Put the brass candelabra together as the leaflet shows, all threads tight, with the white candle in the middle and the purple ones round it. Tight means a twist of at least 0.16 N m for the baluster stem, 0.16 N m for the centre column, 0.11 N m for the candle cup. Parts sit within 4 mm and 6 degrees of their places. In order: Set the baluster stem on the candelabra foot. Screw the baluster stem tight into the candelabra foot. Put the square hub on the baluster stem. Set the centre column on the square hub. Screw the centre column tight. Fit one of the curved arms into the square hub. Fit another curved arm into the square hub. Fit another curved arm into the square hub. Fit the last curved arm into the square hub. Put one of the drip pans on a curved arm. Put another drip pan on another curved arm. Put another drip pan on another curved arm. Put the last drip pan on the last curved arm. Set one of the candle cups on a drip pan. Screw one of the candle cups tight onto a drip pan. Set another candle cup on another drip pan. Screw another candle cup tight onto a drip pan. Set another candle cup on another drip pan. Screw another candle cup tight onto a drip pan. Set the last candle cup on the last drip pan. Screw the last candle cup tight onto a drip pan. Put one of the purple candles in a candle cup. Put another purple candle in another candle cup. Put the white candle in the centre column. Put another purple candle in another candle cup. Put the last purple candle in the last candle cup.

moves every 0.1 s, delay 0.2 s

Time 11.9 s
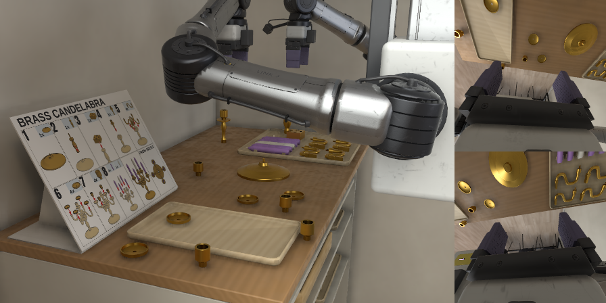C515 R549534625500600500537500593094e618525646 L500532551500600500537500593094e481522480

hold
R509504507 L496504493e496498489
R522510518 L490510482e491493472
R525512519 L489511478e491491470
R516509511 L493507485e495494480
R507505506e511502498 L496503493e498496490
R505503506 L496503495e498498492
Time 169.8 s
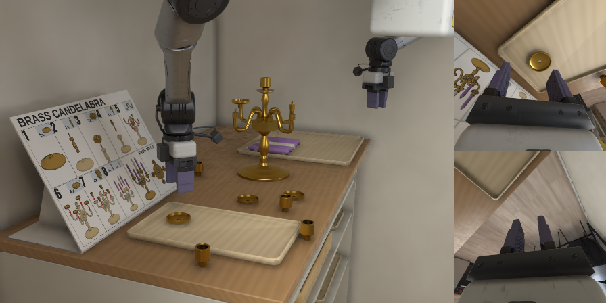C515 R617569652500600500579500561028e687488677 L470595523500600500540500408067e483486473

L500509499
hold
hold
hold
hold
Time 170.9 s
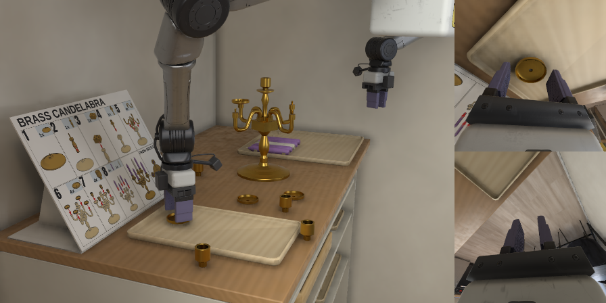C515 R617569652500600500579500561028e687488677 L470609518500600500540500408067e482492479

hold
L500500500500500500460
L500500500500500500460
L500500500500500500460
hold
L500500500500500500460
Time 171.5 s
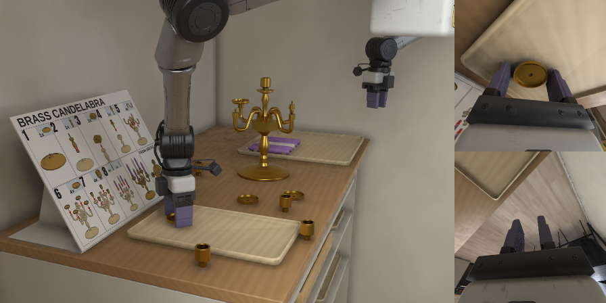C515 R617569652500600500579500561028e687488677 L470611518500600500540500408064e482494480

L500500500500500500490
L500500500500500500490
L500500500500500500490
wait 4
L500483500500501500500
L501465503500503500500
L504452512500509500500
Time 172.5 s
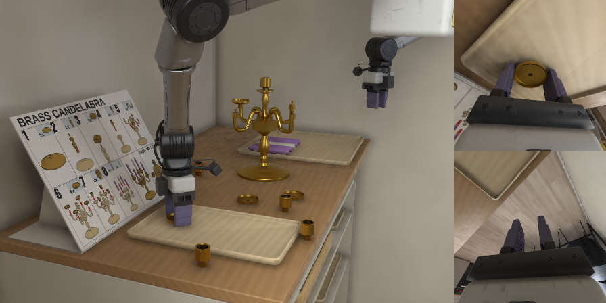C515 R617569652500600500579500561028e687488677 L470611518500600500540500408054e482494480

L510449524500517500500
L517455538500524500500
L521464547499527500500
L523471554499528499500e488497526
L524474556500528499500e486498534
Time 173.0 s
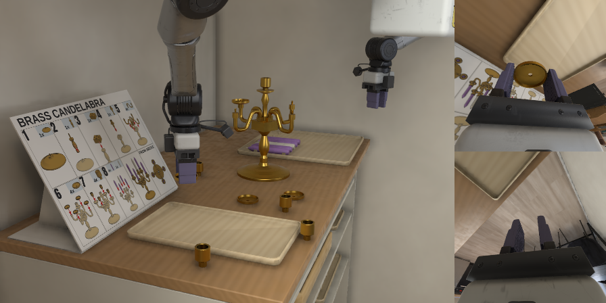C515 R617569652500600500579500561028e687488677 L475588530499600500514500401054e483484472

L524474555500528500500
L524474553500527500500
L523472553500527500500
L523470553500527500500
L522467552500527500500e491488545
